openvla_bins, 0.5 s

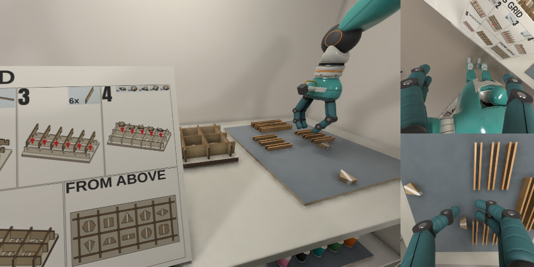R 349 -23 452, -1 91 42, -30 -40 86, 26, tips 0 -22 146, 12 21 147, -12 21 147. L -273 -155 -118, 0 91 42, 70 -30 65, 126, tips 0 75 145, 12 -74 147, -12 -74 147. Base. Head -46 25. Camera 263, 0 -91 -42

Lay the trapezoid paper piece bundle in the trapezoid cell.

192 141 141 128 126 127 57 128 127 128 128 129 128 128 128 128 128 128 128 128 128 128 255 128 128 128 128 128 128 128 128 128 128 128 128 128 128
